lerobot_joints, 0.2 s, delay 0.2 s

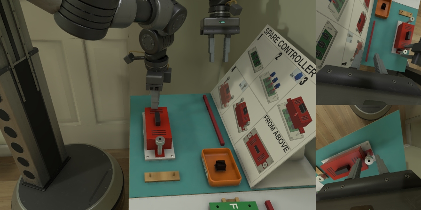R joints 66 3 -96 73 -75 -20 146, 478 -32 868, -1 0 -100, -22 98 0, 40. L joints 71 20 -80 67 -63 -6 -118, 643 95 983, 16 -40 -90, -92 -38 0, 33. Torso joints 887. Base. Camera 683 -672 1354, -24 76 -60, 95 31 2
{"right_j1.pos": 66.0, "right_j2.pos": 2.9, "right_j3.pos": -96.5, "right_j4.pos": 73.0, "right_j5.pos": -75.5, "right_j6.pos": -20.4, "right_j7.pos": 146.4, "right_grip.pos": 37, "left_j1.pos": 71.4, "left_j2.pos": 20.0, "left_j3.pos": -79.6, "left_j4.pos": 66.9, "left_j5.pos": -62.6, "left_j6.pos": -6.2, "left_j7.pos": -117.9, "left_grip.pos": 30, "t1.pos": 887.3, "forward.pos": 0.0, "left.pos": 0.0, "turn_left.pos": 0.0}

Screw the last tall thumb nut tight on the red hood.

{"right_j1.pos": 74.2, "right_j2.pos": 6.7, "right_j3.pos": -102.0, "right_j4.pos": 90.5, "right_j5.pos": -72.5, "right_j6.pos": -21.0, "right_j7.pos": 155.7, "right_grip.pos": 40, "left_j1.pos": 71.3, "left_j2.pos": 20.0, "left_j3.pos": -79.6, "left_j4.pos": 67.0, "left_j5.pos": -62.5, "left_j6.pos": -6.3, "left_j7.pos": -117.9, "left_grip.pos": 30, "t1.pos": 888.5, "forward.pos": 0.0, "left.pos": 0.0, "turn_left.pos": 0.0}
